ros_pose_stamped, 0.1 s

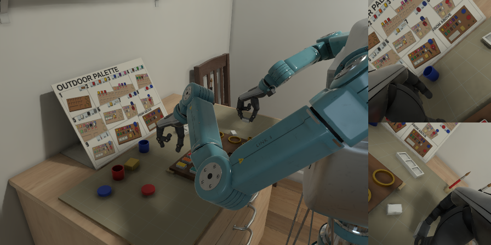R 426 -234 68, -2 3 -100, 100 -4 -2, 13, tips 15 26 124, 15 65 125, 7 43 67. L 549 116 73, -1 0 -100, -100 -7 1, 27, tips 15 -18 124, 15 -76 125, 6 -43 74. Base. Camera 88 742 554, 49 -75 -45, -84 -55 0
right_pose: {position: {x: 0.4259, y: -0.2342, z: 0.0680}, orientation: {x: -0.721, y: -0.693, z: -0.004, w: 0.016}}
right_gripper: {position: 0.0134}
right_thumb: {thumb_x: 0.0155, thumb_y: 0.0258, thumb_z: 0.1241}
right_index: {index_x: 0.0153, index_y: 0.0649, index_z: 0.1252}
right_middle: {middle_x: 0.0067, middle_y: 0.0434, middle_z: 0.0674}
left_pose: {position: {x: 0.5489, y: 0.1159, z: 0.0732}, orientation: {x: 0.732, y: -0.682, z: -0.002, w: 0.003}}
left_gripper: {position: 0.0271}
left_thumb: {thumb_x: 0.0146, thumb_y: -0.0179, thumb_z: 0.1244}
left_index: {index_x: 0.0147, index_y: -0.0764, index_z: 0.1253}
left_middle: {middle_x: 0.0064, middle_y: -0.0435, middle_z: 0.0738}
base: {forward: 0.0000, left: 0.0000, turn_left: 0.000}

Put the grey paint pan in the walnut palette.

right_pose: {position: {x: 0.4287, y: -0.1849, z: 0.0739}, orientation: {x: -0.717, y: -0.696, z: -0.006, w: 0.025}}
right_gripper: {position: 0.0004}
right_thumb: {thumb_x: 0.0172, thumb_y: 0.0445, thumb_z: 0.1186}
right_index: {index_x: 0.0182, index_y: 0.0474, index_z: 0.1193}
right_middle: {middle_x: 0.0066, middle_y: 0.0434, middle_z: 0.0658}
left_pose: {position: {x: 0.5832, y: 0.1503, z: 0.0727}, orientation: {x: 0.743, y: -0.669, z: 0.000, w: -0.002}}
left_gripper: {position: 0.0269}
left_thumb: {thumb_x: 0.0147, thumb_y: -0.0177, thumb_z: 0.1244}
left_middle: {middle_x: 0.0064, middle_y: -0.0437, middle_z: 0.0737}
